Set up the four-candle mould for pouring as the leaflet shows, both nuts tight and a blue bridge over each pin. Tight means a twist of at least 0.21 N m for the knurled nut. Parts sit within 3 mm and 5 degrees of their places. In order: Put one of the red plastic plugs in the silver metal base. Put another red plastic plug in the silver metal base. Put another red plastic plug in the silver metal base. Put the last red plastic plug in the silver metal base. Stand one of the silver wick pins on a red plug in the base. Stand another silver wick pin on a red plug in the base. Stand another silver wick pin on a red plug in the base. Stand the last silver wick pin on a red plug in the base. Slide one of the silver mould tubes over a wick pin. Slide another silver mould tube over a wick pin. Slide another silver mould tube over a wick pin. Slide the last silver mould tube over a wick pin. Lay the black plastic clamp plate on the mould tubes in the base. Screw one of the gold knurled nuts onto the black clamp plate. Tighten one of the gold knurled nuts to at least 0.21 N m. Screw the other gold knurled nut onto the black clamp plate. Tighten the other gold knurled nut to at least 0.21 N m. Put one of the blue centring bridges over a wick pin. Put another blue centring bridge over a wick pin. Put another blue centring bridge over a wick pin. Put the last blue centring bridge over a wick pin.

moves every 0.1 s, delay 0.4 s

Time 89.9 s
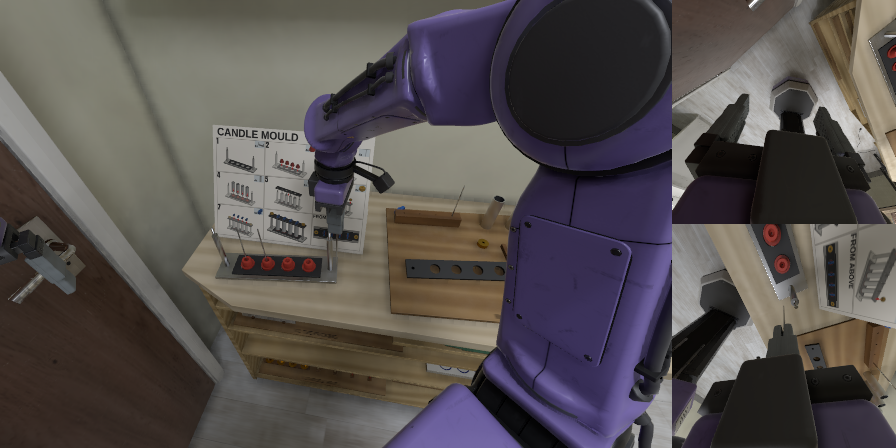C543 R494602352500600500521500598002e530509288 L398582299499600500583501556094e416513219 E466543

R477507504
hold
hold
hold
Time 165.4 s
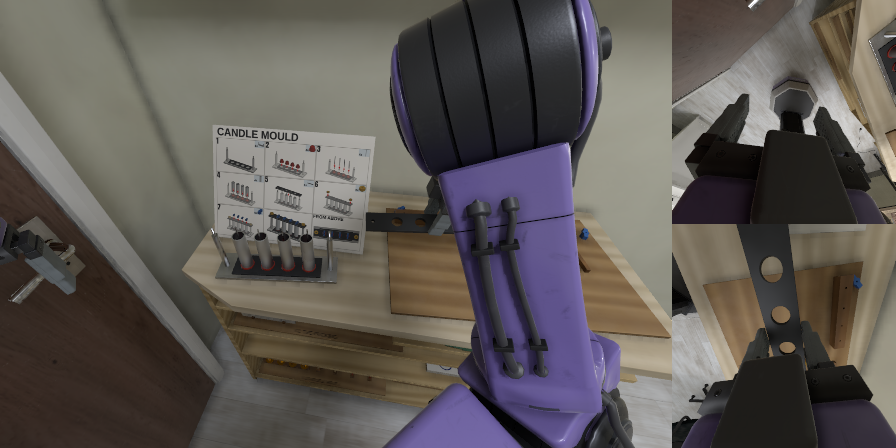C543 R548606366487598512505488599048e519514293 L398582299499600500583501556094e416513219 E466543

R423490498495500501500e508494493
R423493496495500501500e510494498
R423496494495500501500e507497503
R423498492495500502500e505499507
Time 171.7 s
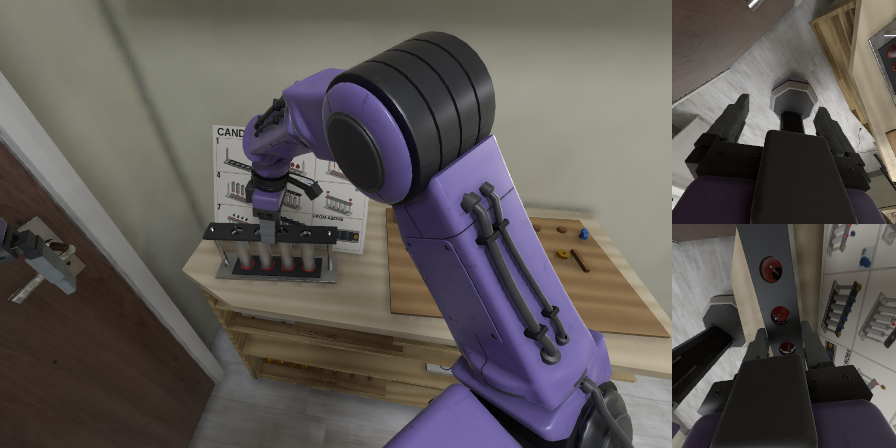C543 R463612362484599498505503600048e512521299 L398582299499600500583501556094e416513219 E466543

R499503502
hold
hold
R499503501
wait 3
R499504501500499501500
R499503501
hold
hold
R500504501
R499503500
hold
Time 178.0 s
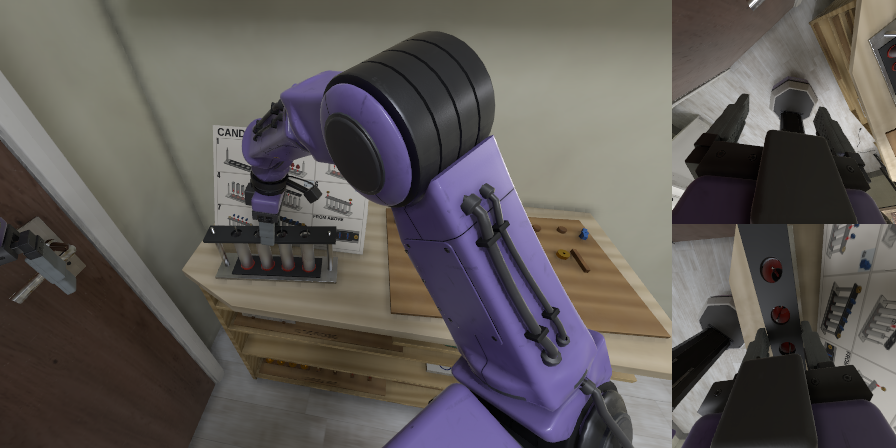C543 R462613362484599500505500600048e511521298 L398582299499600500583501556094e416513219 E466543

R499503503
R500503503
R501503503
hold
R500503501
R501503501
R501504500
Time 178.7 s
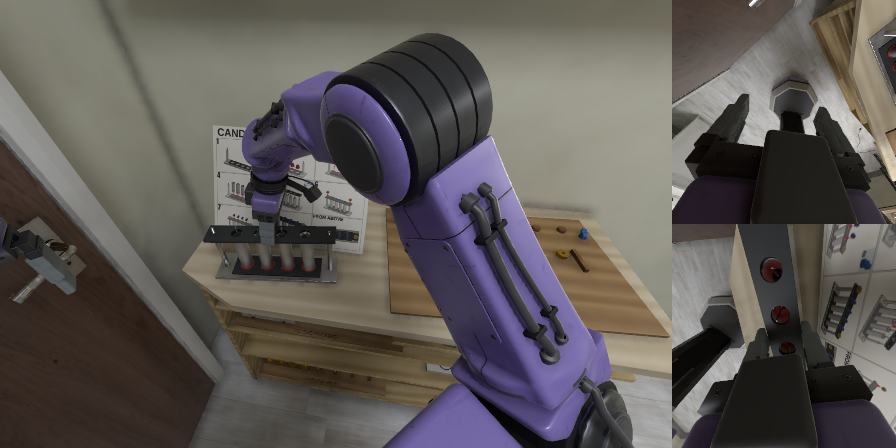C543 R463613362484599500505501600048e511521299 L398582299499600500583501556094e416513219 E466543

hold
R501503499
R500503498
hold
hold
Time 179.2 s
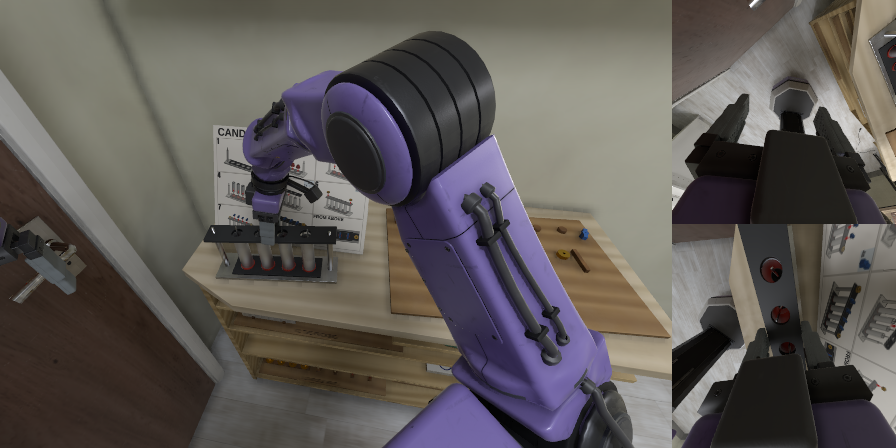C543 R463613362484599501505500600048e512521298 L398582299499600500583501556094e416513219 E466543

R499503498
R498503498
hold
R499501500
R499501501500500501500
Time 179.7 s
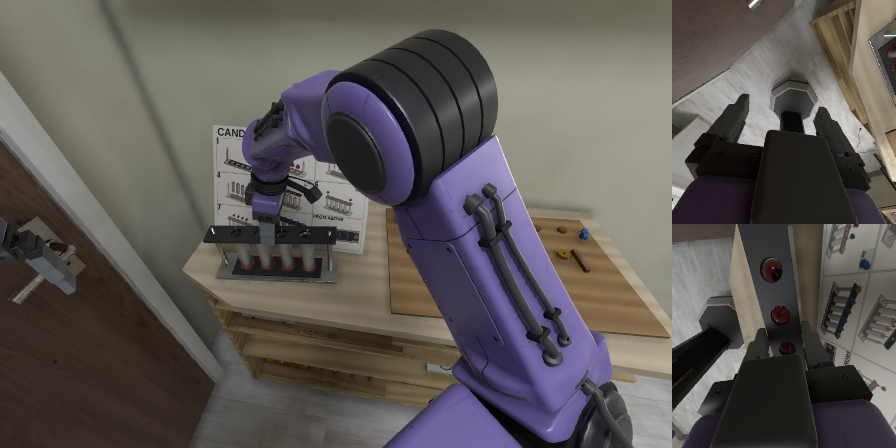C543 R463613361484599501505500600048e512521298 L398582299499600500583501556094e416513219 E466543

R499502501500500502500
R498503501501500503500
R498503501501500503500
R498503501501500503500
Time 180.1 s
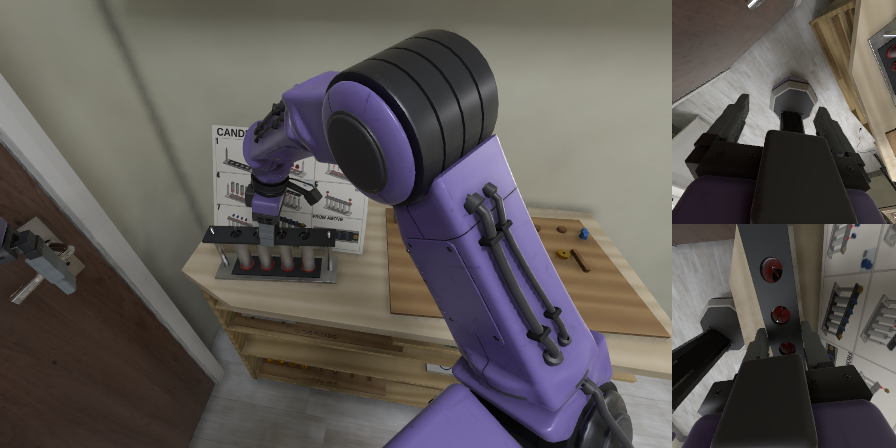C543 R462614361483598500505501600048e512521298 L398582299499600500583501556094e416513219 E466543

R497504501501500503500
hold
R498505501
hold
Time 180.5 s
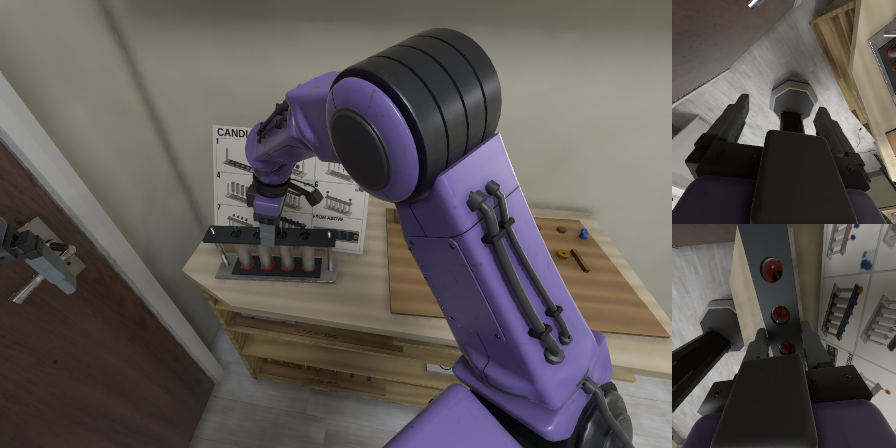C543 R462614361481598501505500600048e512520299 L398582299499600500583501556094e415513219 E466543

R498504500500499501500
hold
R499501501500500500500
hold
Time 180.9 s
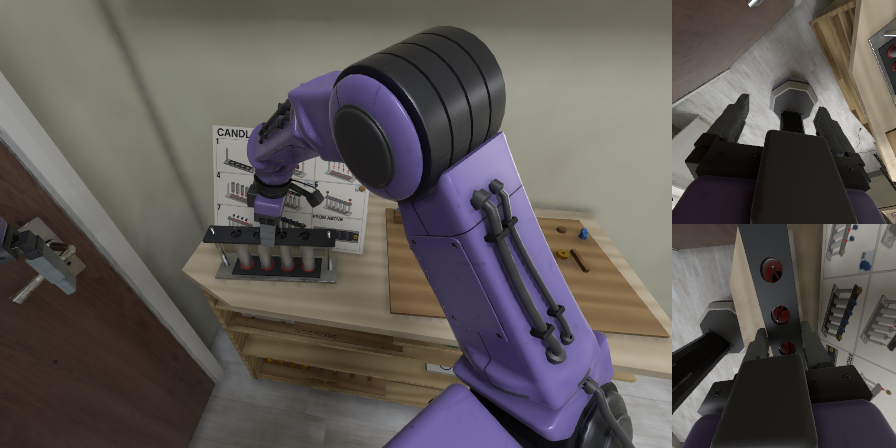C543 R462614362480598501505500600048e513520299 L398582299499600500583501556094e415513219 E466543

hold
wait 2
R500500500
hold
hold
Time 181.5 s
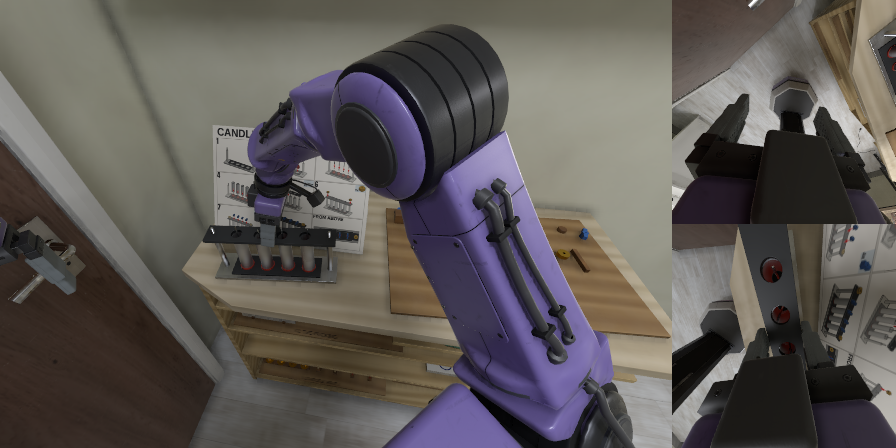C543 R462614361480598501505500600048e513520298 L398582299499600500583501556094e416513219 E466543

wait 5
R500500500500500500515
hold
hold
hold
R500499500
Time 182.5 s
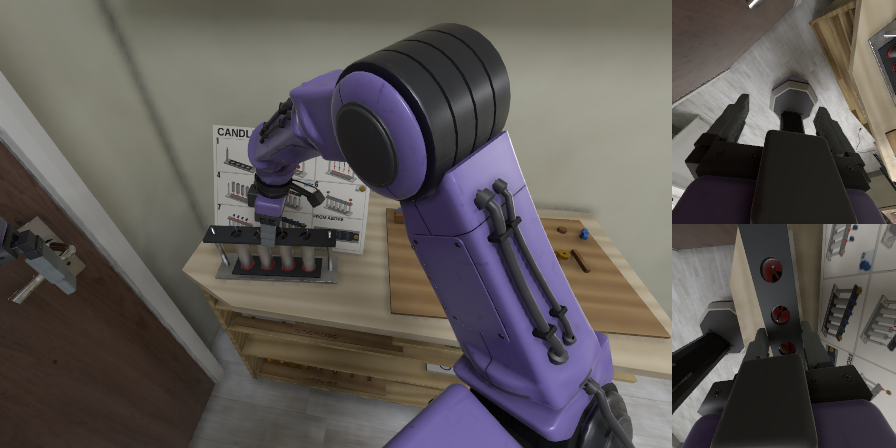C543 R463614361480598501505500600056e513520298 L398582299499600500583501556094e416513219 E466543

R500495501
R500489501
R500481501
R503476500500500500503
R520480498500497499500
R541487495500494498495
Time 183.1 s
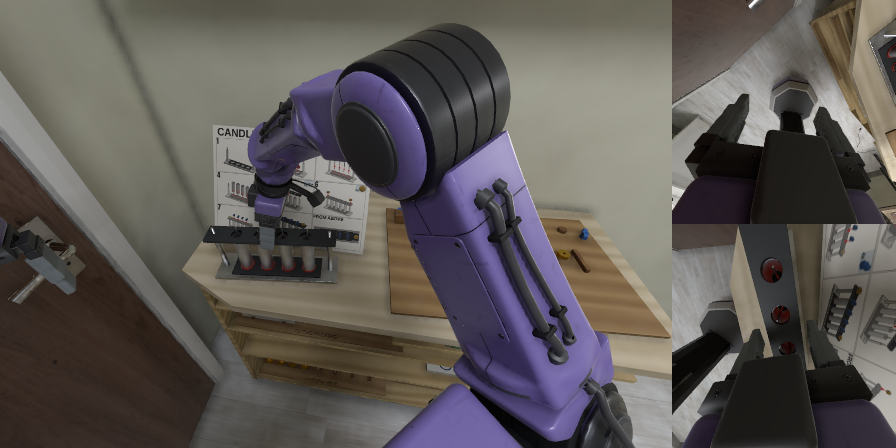C543 R463613361480598501505500600063e514520298 L398582299499600500583501556094e416513219 E466543

R560495491500492497500
R571500489500490497494e536480488
R575503490500490497500e536483489
R576506493499490497500e536486493
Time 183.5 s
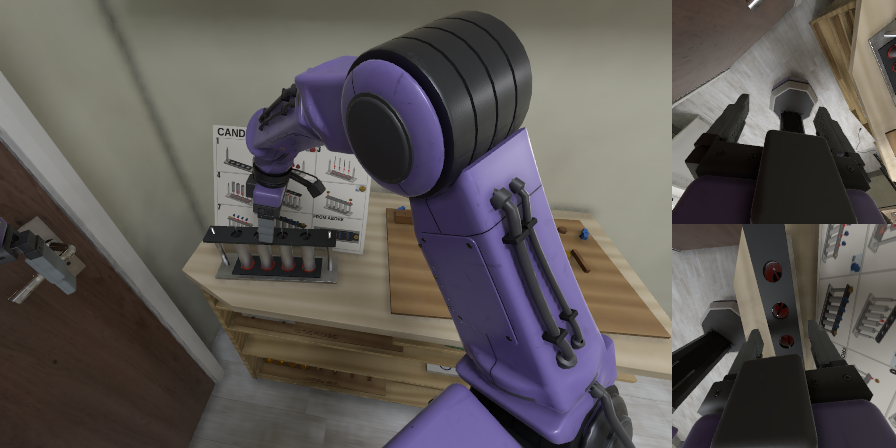C543 R465607361480598501504500600066e518516296 L398583299499600500583501556094e416513219 E466543

R576508497499490496500
R575511500499489496500
R575511504500489496500
R574511506500489496496
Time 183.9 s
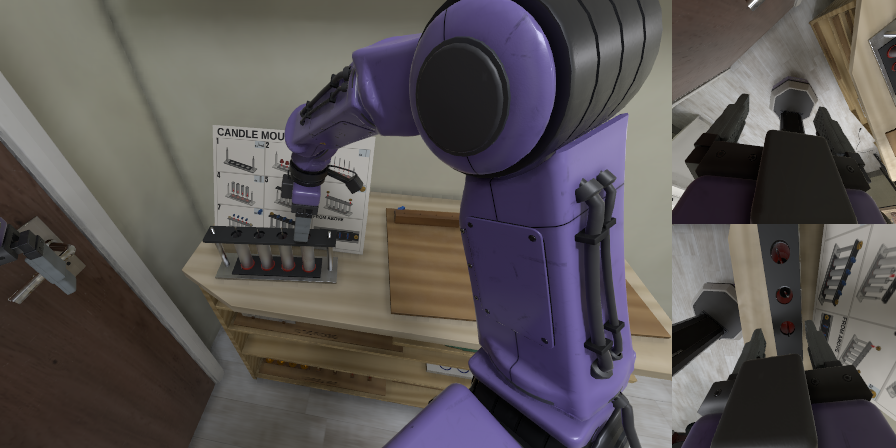C543 R487607359483598500494499600058e529510292 L398582299499600500583501556094e416513219 E466543

R574510508501489496500e531500506
R573510509501489496500e529502508
R573512513501489496500e529504511
R573513515501490496500e523506515
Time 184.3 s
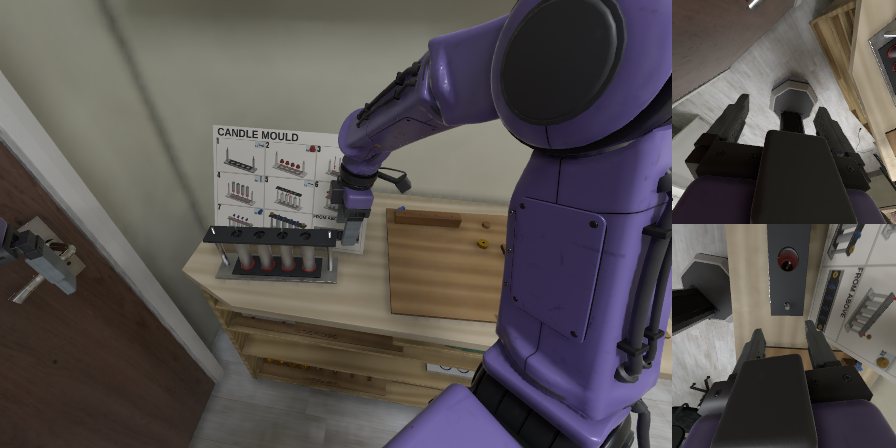C543 R510610359486599498482500598058e541508293 L398583299499600500583501556094e416513219 E466543

R573516517501490496500e512508518
R573517518501490496496e503510521
R573516517501490496500e501511523
R573514517501490496500e506513524
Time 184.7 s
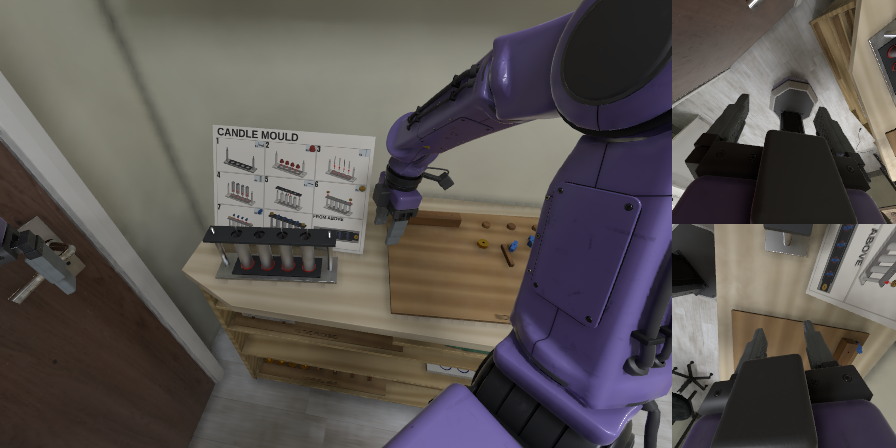C543 R533613362490599497471500596054e551509297 L398582299499600500583501556094e416513219 E466543

R574514518502489496500e517515524
R574515519502489497500e526517523
R574516519502489497500
R573517519502490497496
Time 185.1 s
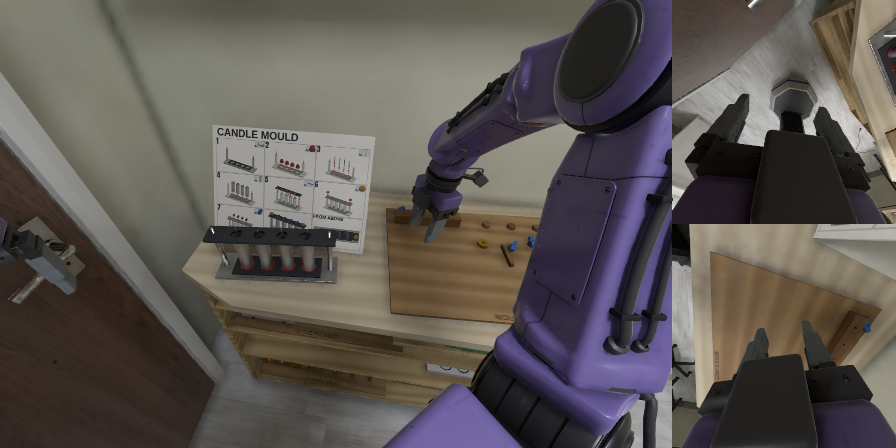C543 R555618367493600497461500592050e553513303 L398582299499600500583501556094e416513219 E466543

R570519518502490496500
R563522517502491496500
R547524512
R529525507501496498500
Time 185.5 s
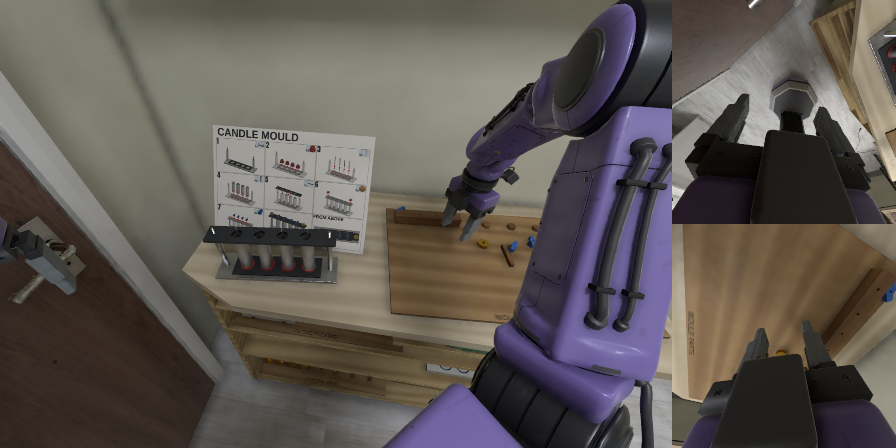C543 R578623373496600498450500587048e562518310 L398583299499600500583501556094e416513219 E466543

R515518503
R506510501
hold
hold
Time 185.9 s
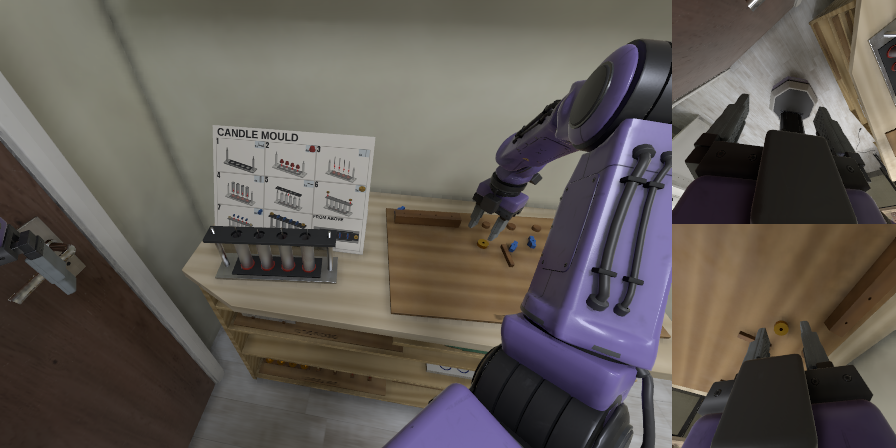C543 R596629378498600499443500582046e571526316 L398583299499600500583501556094e416513219 E466543

hold
hold
hold
R501509500
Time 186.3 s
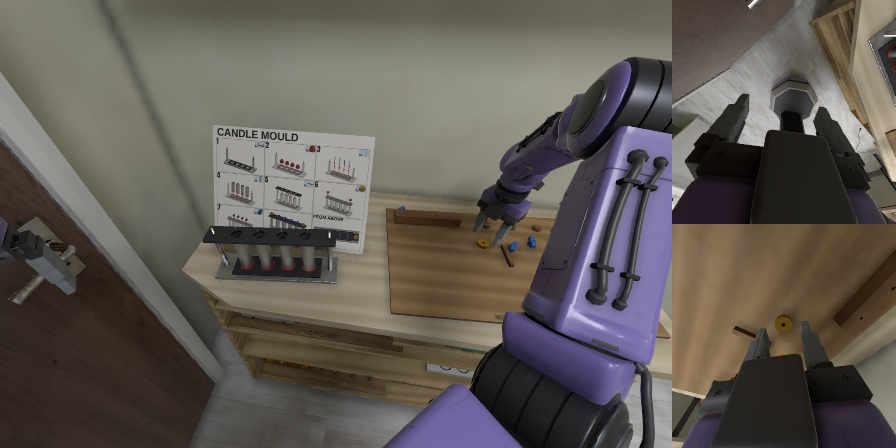C543 R599633379499600499442500581046e573528317 L398583299499600500583501556094e416513219 E466543

R502518500
R502524500
R501524500
R500517500
hold
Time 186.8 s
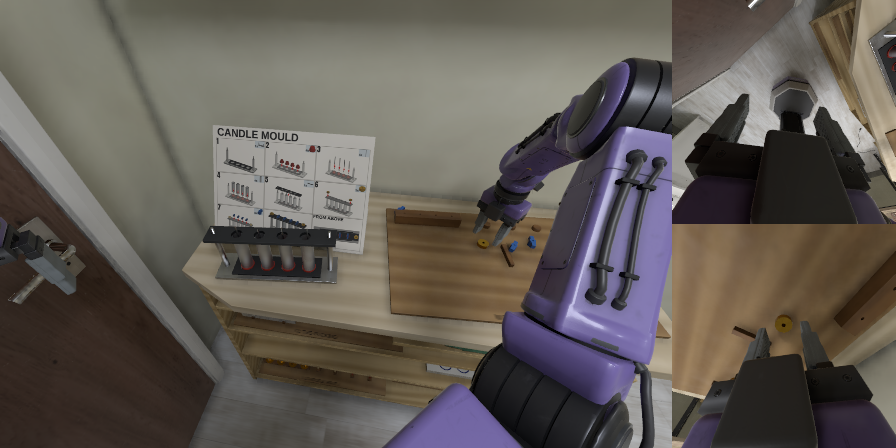C543 R599635379500600499442500581046e573529318 L398583299499600500583501556094e416513219 E466543

hold
hold
hold
R500500500500500500460
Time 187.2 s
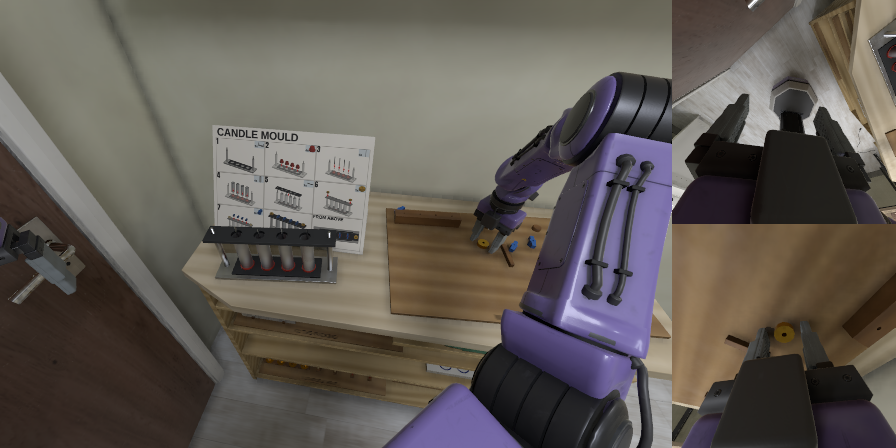C543 R599641378499600499442500581046e574532320 L398583299499600500583501556094e416513219 E466543

R500500500500500500460
R500500500500500500466
hold
hold
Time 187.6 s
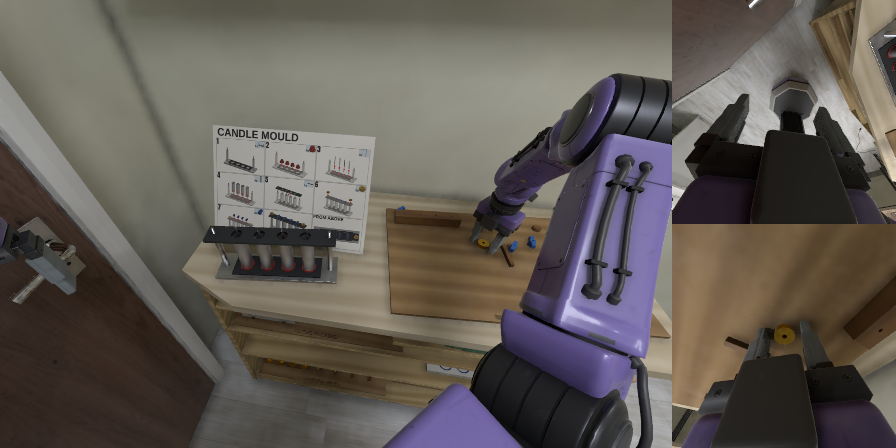C543 R599642378499600499442500581035e574532320 L398583299499600500583501556094e416513219 E466543

hold
R498488498
R493477496500498500500
R477468491500493500500e482475483
R459468485500488500500
R444471482500484500500
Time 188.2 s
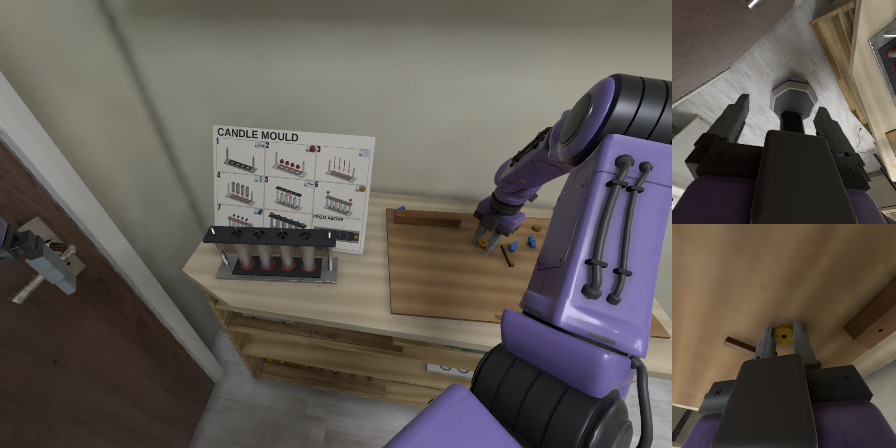C543 R599641378499600499442500581027e574532320 L398583299499600500583501556094e416513219 E466543

R435476480500482500500
R431478479499480500500
R430479479499479500500
R430480478499479500500
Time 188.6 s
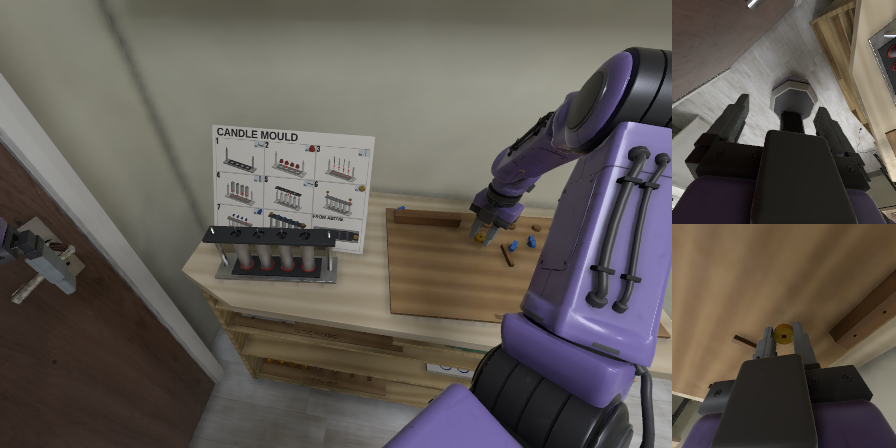C543 R589631375500600500434500575027e568523314 L398582299499600500583501556094e416513219 E466543

R431480478499480500500e474481475
R431480478499480501500e475483475
R432480478499480501500
R432480479499479501500
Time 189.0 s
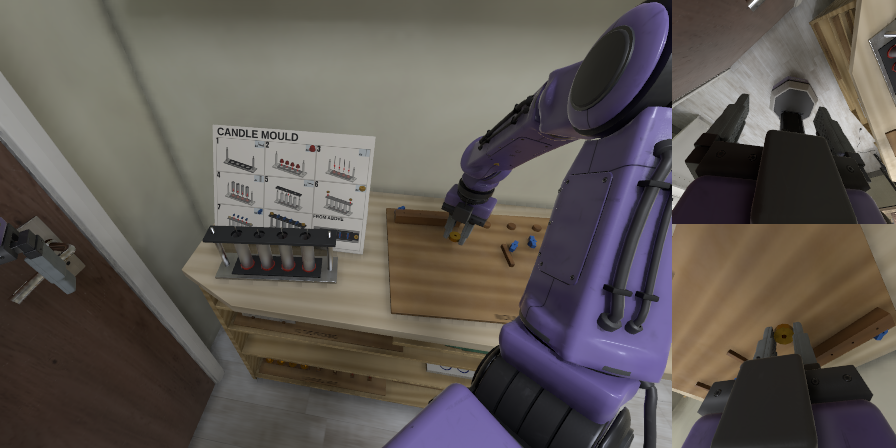C543 R568625369500600500419501559027e559515305 L398582299499600499583501556094e416513219 E466543

R431480479500479500500
R430480480500479500500
R428480479500480501500e480494482
R427481479499480501500
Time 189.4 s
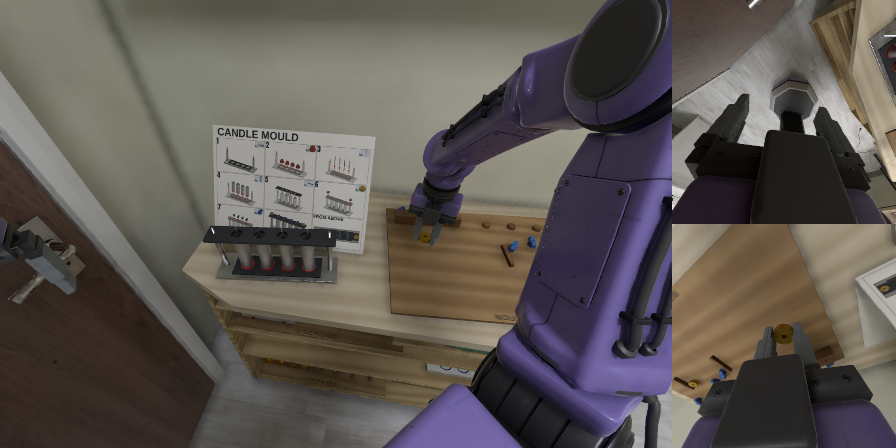C543 R547619362501600499408501540027e551510298 L398582299499600500583501556094e416513219 E466543

R427481479499479501500
R427482481499479501500
R426482484500479501500
R425484488499479501500e476504502
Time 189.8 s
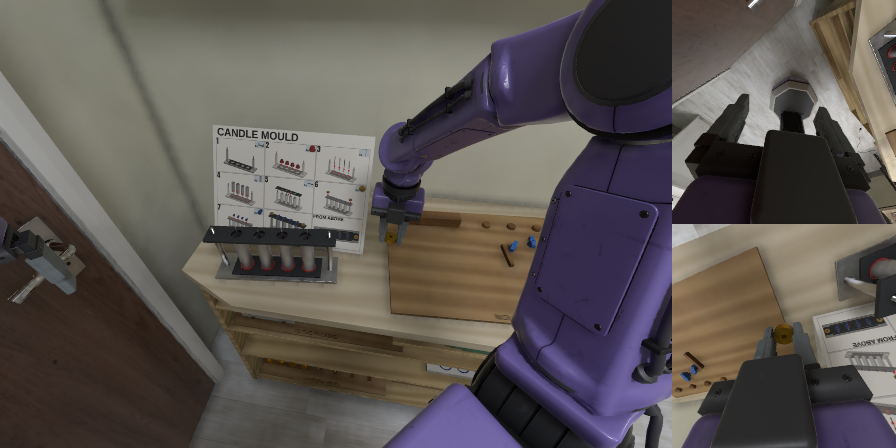C543 R525612356501600500402501519027e545507291 L398582299499600500583501556094e416513219 E466543

R424484492500479501500
R424486496499479501500
R423487499500479501500
R423488504500479501500
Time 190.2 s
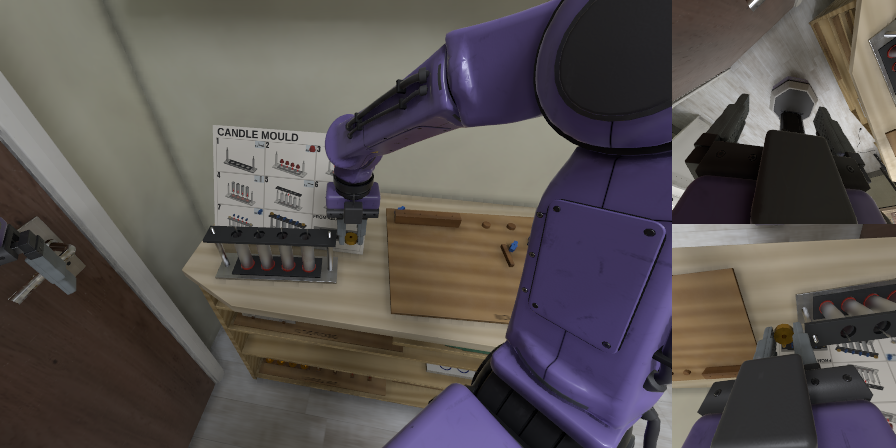C543 R502607351501600500400501496027e539507290 L398582299499600500583501556094e416513219 E466543

R423489508500479501500
R424492512500479501500e459528526
R425494515500479501500e457534527
R427497519500479501500e455541528
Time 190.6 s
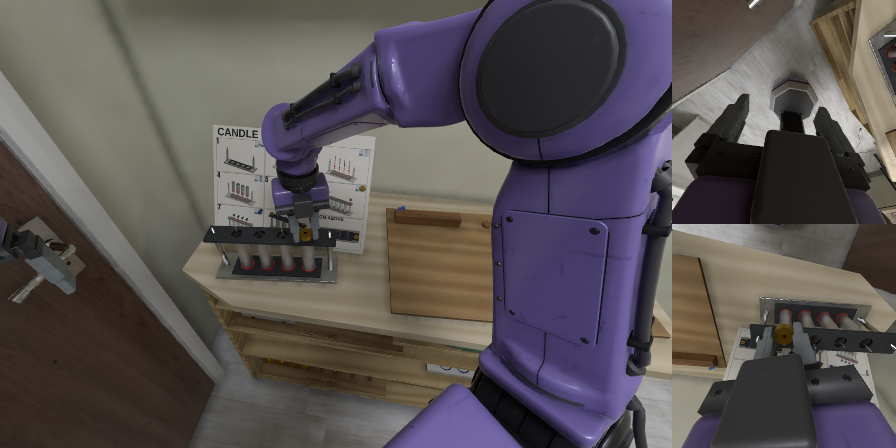C543 R479602350501600500404501474027e529511294 L398582299499600500583501556094e416513219 E466543

R429499521500480501500
R433500523500482501500
R438501522500483501500
R451504518500487501500
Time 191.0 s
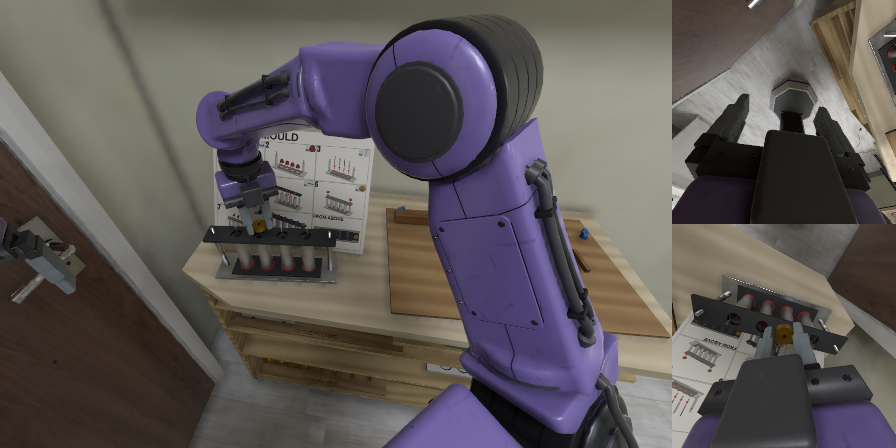C543 R456600355502600499412501452027e516521302 L398582299499600500583501556094e416513219 E466543

R466509513500491501500
R481509508501495501500
R491506504
hold
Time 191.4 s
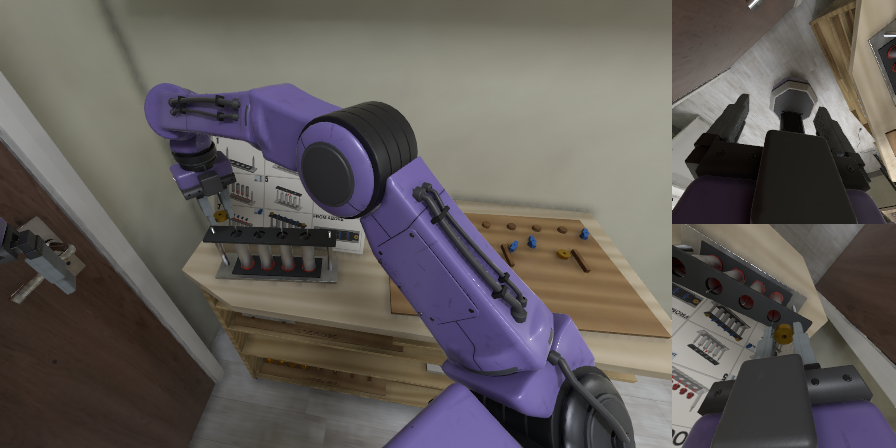C543 R436600361502600499423501437027e502540311 L398582299499600500583501556094e416513219 E466543

R499501501
hold
hold
hold
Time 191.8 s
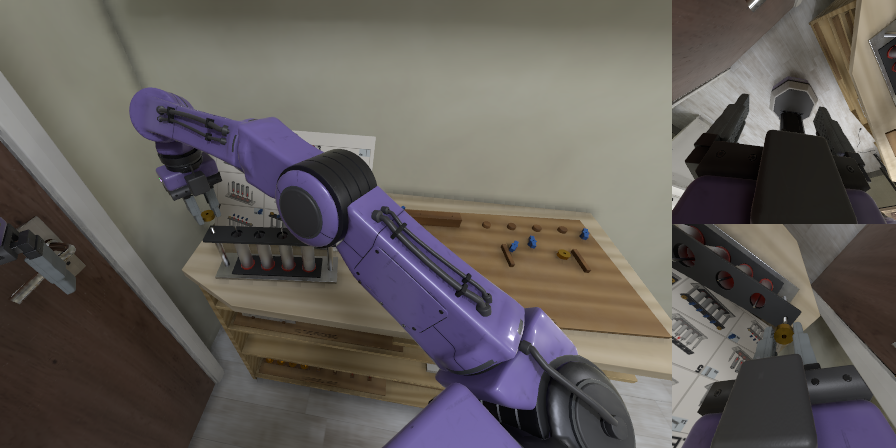C543 R431602363501600500426501433027e497549313 L398582299499600500583501556094e416513219 E466543

hold
hold
R500502499
R500504499
R500506499
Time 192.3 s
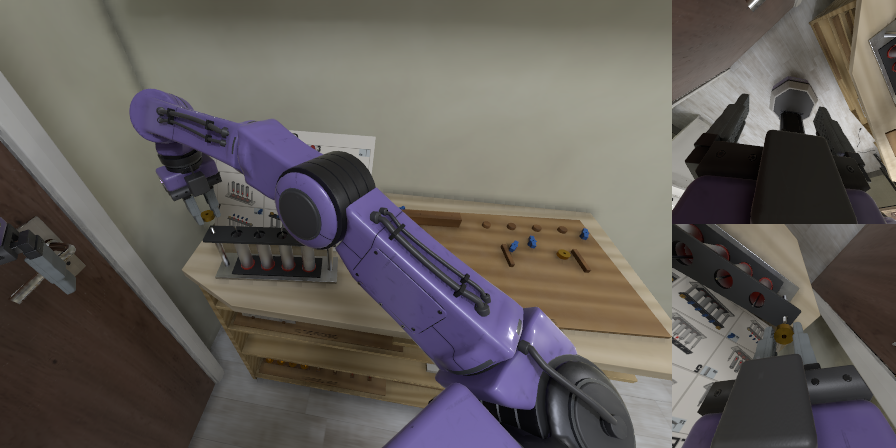C543 R431603364501600500426501433027e497549313 L398582299499600500583501556094e416513219 E466543

R500507499
R499507500
R499507500
R499507500
R499507500
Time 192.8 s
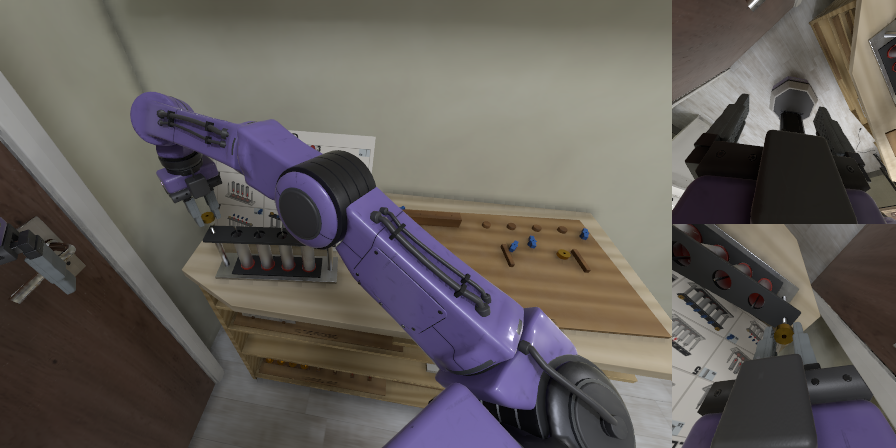C543 R431604363501600500426501433027e497549313 L398582299499600500583501556094e416513219 E466543

R500507499
R500507499
R500508499
R501508500
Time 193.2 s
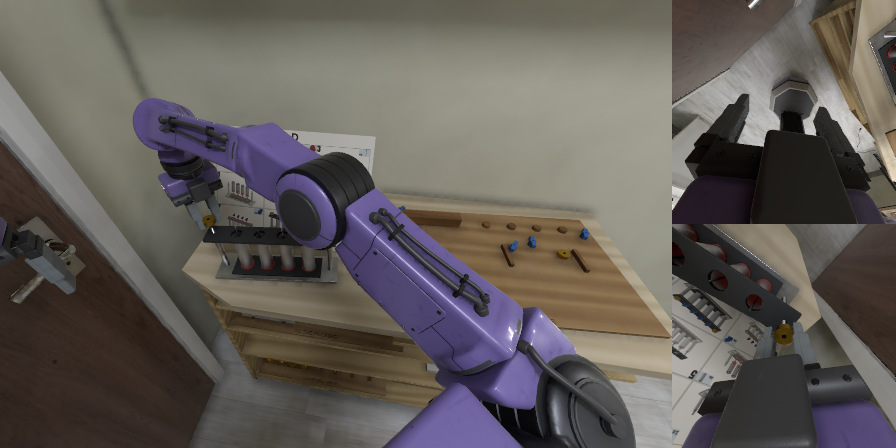C543 R431607363501600500425501433027e497550313 L398582299499600500583501556094e416513219 E466543

R500508500
R500508500
R500507500
R500505500
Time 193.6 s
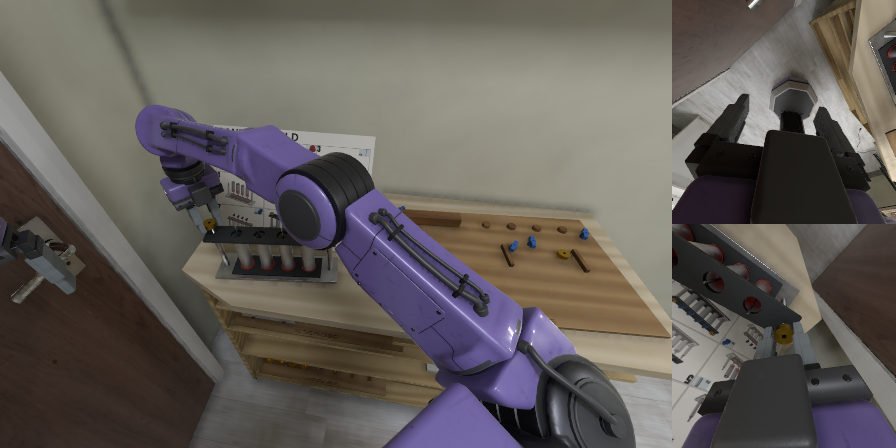C543 R430609363501600500426501433027e497550313 L398582299499600500583501556094e416513219 E466543

R500503500
hold
hold
R500501500500512500500
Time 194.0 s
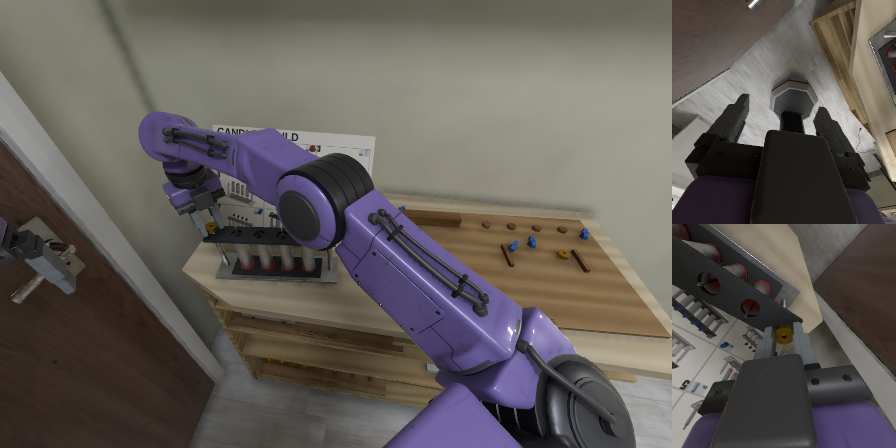C543 R431612363501600500425501433027e497550313 L398582299499600500583501556094e416513219 E466543

R500501500500526500500
R500501500500544500500
R499501500500558500500
R499501500500567500500
R499501500500572500500
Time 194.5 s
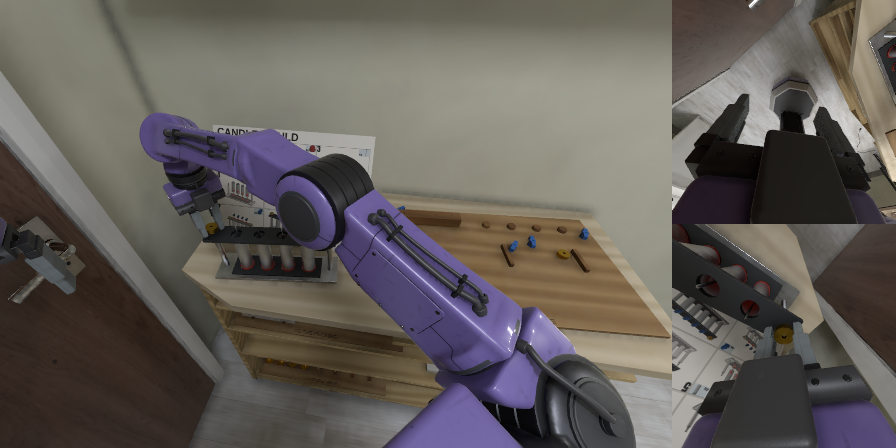C543 R431612363501600500419501441027e497550313 L398582299499600500583501556094e416513219 E466543

R499501500500573500500
R499501500500574500500
R498501500500574500500
R498501500500574500500
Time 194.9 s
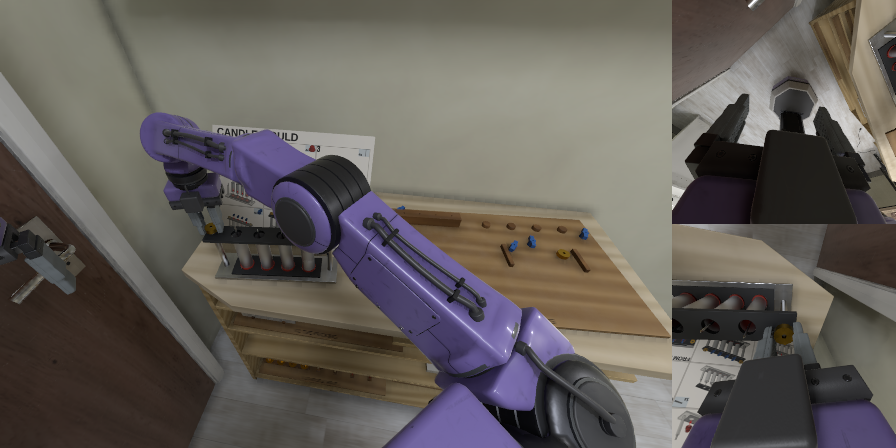C543 R430612363501600499400501503027e496551312 L398582299499600500583501556094e415513219 E466543

R498501500501574500500
R497501501501574500500
R497501501501574500500e499500499
R497501501500574501500
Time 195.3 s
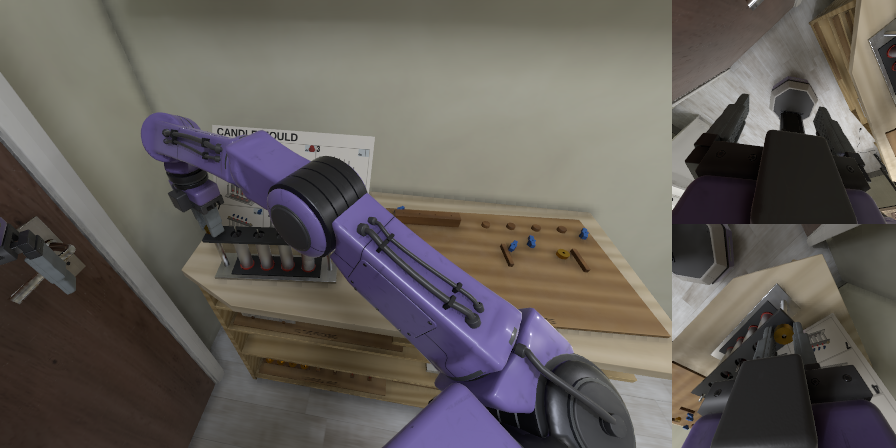C543 R430612363500600499432501573027e494551311 L398582299499600500583501556094e415513219 E466543

R497501501501574501500
R496501502501575501500e501499500
R497501502501575501500
R497501502501575501500
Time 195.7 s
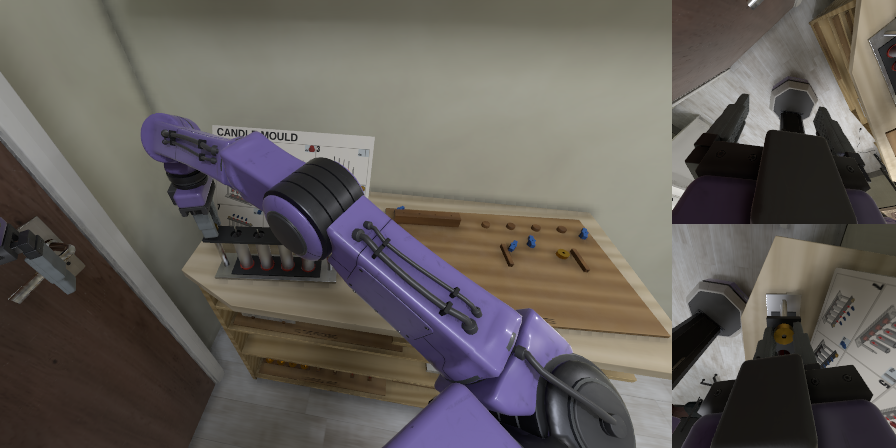C543 R430612363500600499505501600027e494550310 L398582299499600500583501556094e415513219 E466543

R497500502501574501500e499499500
R497500503501574500500
R497500503501574500500e502502503
R498501503501574500500
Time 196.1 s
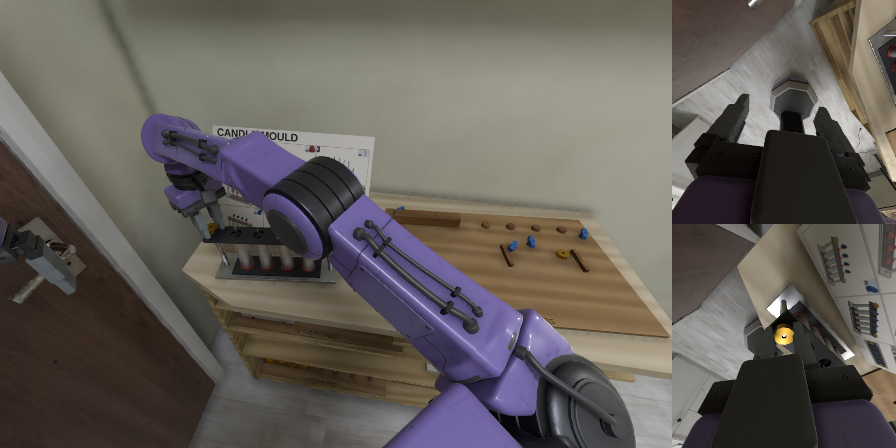C543 R430612363499600500575500566027e494550310 L398582299499600500583501556094e415513219 E466543

R498501503501574500500
R498501503501574500500
R498501503501574500500
R499501503501573500500
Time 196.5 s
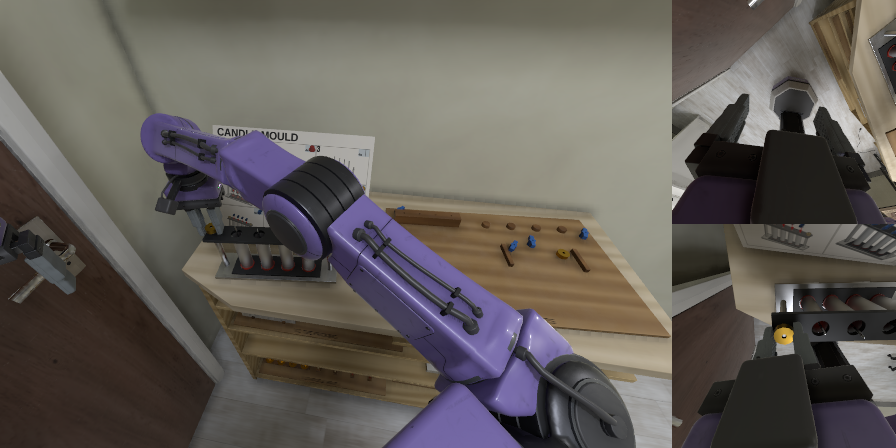C543 R430612363500600500600500492027e494550310 L398582299499600500583501556094e415513219 E466543

R499501503501564500500
R500501503501552500500
R500500502501534500500
R500501502500519500514
